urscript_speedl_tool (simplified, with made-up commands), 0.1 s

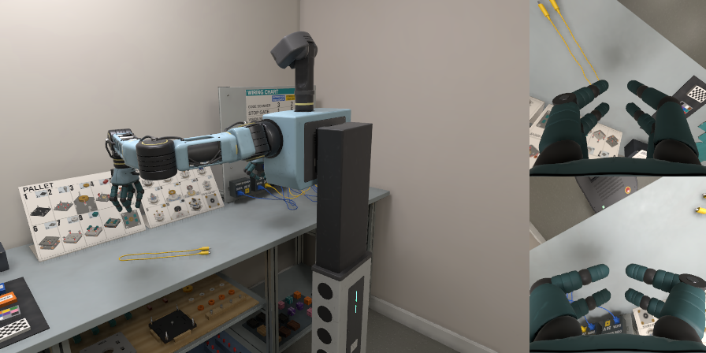R -27 392 1440, 0 100 1, -94 0 -33, 17, tips 19 -17 109, 19 17 109, -19 17 109, -19 -17 109. L -458 377 1099, -1 100 1, -30 1 -96, 24, tips 18 20 131, 19 -20 131, -19 -20 131, -19 20 131. Base. Camera 626, -1 25 97, 100 2 0

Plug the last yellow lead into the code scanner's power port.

right: speedl(in_tool([-0.013, -0.025, 0.002, -0.02, 0.01, 0.00]), a=5)
right: rq_move(216)
right: set_thumb([0.000, 0.000, 0.000])
right: set_index([0.000, 0.000, 0.000])
right: set_middle([0.000, 0.000, 0.000])
right: set_ring([0.000, 0.000, 0.000])
left: speedl(in_tool([0.012, -0.026, -0.012, -0.03, -0.01, 0.00]), a=5)
left: rq_move(199)
left: set_thumb([0.000, 0.000, 0.000])
left: set_index([0.000, 0.000, 0.000])
left: set_middle([0.000, 0.000, 0.000])
left: set_ring([0.000, 0.000, 0.000])
set_base([0.029, 0.058, 0.13])
